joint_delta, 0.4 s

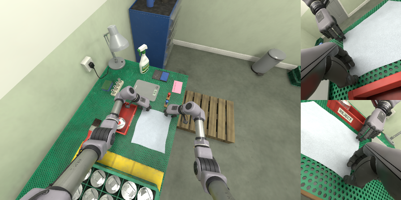R joints 21 5 62 -138 77 94, 507 -110 15, 0 0 -100, 23 97 0, 24, tips 15 27 125, 22 66 125, 5 66 125, -11 40 66, -27 38 59. L joints 36 2 37 -141 81 75, 539 89 15, 0 0 -100, 9 100 0, 25, tips 16 -27 124, 22 -66 125, 5 -66 125, -11 -40 66, -27 -38 59. Torso joints 491. Base. Head 6 63. Camera 222 7 824, 44 5 -89, 11 -99 0

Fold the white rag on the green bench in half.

R500495502493499503484t500509500i499492500m500492500r500500500l500500500 L495495506497499504486t499492499i500506500m500507500r500500500l500500500 B500500500
